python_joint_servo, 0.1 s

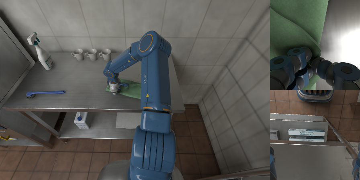R joints -42 35 -15 116 -14 41 -49, 379 11 1100, 0 0 -100, 0 100 0, 115, tips 0 -72 116, 15 70 117, -15 70 117. L joints 81 45 -48 99 73 44 -84, -157 620 933, 1 11 -99, -13 -99 -11, 0, tips 0 6 112, 15 -13 120, -15 -12 120. Torso joints 307. Camera -21 75 1634, -1 62 -79, 100 1 0
right.servo_j([-0.730, 0.607, -0.253, 2.017, -0.245, 0.722, -0.863])
right.gripper.move(0.115)
right.move_thumb(0.000, -0.072, 0.116)
right.move_index(0.015, 0.070, 0.117)
right.move_middle(-0.015, 0.070, 0.117)
left.servo_j([1.412, 0.793, -0.832, 1.730, 1.275, 0.765, -1.474])
left.gripper.move(0.000)
left.move_thumb(0.000, 0.006, 0.112)
left.move_index(0.015, -0.013, 0.120)
left.move_middle(-0.015, -0.012, 0.120)
torso.move(0.307)

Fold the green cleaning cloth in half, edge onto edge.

left.servo_j([1.410, 0.791, -0.836, 1.727, 1.267, 0.769, -1.465])
left.move_thumb(0.000, 0.004, 0.111)
left.move_index(0.015, -0.012, 0.120)
left.move_middle(-0.015, -0.011, 0.120)
